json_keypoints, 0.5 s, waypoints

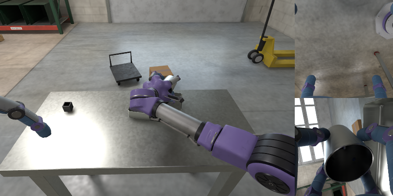R 685 -672 99, 8 -93 -35, 68 31 -67, 64, tips 0 -47 178, 45 0 178, 0 36 178, -38 0 178. L 736 -21 330, 0 0 -100, -46 -89 0, 195, tips 0 110 179, 110 0 179, 0 -110 179, -110 0 179. Camera 412 -44 576, 40 -66 -64, -85 -52 0
{"right": {"points": [675.2, -559.7, 140.5, 657.0, -684.7, 127.1, 713.5, -659.0, 71.1], "thumb": [0.0, -46.8, 178.3], "index": [44.8, -0.4, 178.4], "middle": [-0.1, 36.4, 178.0], "ring": [-38.4, -0.1, 178.5]}, "left": {"points": [735.6, -21.4, 450.1, 685.8, -116.9, 330.1, 785.6, 74.0, 330.2], "thumb": [0.0, 109.8, 178.8], "index": [109.9, 0.0, 178.8], "middle": [0.0, -109.9, 178.8], "ring": [-109.9, 0.0, 178.8]}}

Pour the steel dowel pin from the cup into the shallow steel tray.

{"right": {"points": [666.6, -546.4, 122.0, 660.7, -670.8, 129.9, 707.5, -657.2, 81.6], "thumb": [0.0, -37.2, 175.3], "index": [30.9, 0.3, 174.2], "middle": [0.7, 24.6, 173.8], "ring": [-23.4, -2.8, 172.5]}, "left": {"points": [735.4, -21.5, 450.2, 685.7, -116.9, 330.1, 785.5, 74.0, 330.3]}}
